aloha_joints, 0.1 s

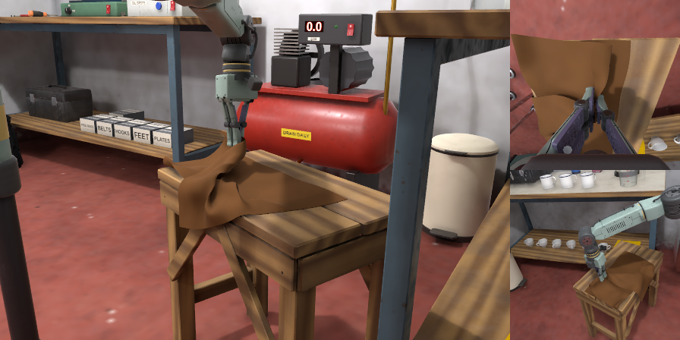R joints 81 85 -108 58 94 -81 -48, 574 -511 542, -16 3 -99, 41 -91 -9, 2. Torso joints 514. Camera -510 -348 808, 94 -18 -30, -19 -98 0
[1.421, 1.490, -1.890, 1.014, 1.633, -1.417, -0.834, 0.02, 0.514]

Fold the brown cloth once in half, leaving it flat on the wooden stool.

[1.421, 1.486, -1.892, 1.014, 1.626, -1.408, -0.831, 0.03, 0.515]
